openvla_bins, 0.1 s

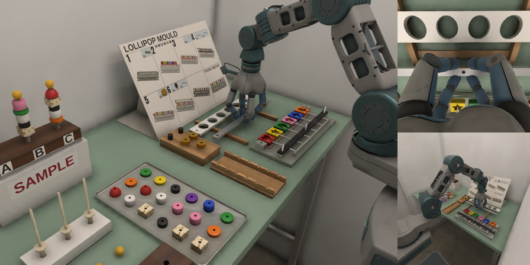R 152 -56 1157, -4 85 52, 99 -3 14, 25, tips 0 -23 157, 23 0 157, 0 22 157, -22 0 157. Base. Camera 1434, 4 -85 -52

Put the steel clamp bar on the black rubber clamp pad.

130 125 125 128 128 128 17 128 129 127 126 128 127 128 127 127 130 128 127 128 128 128
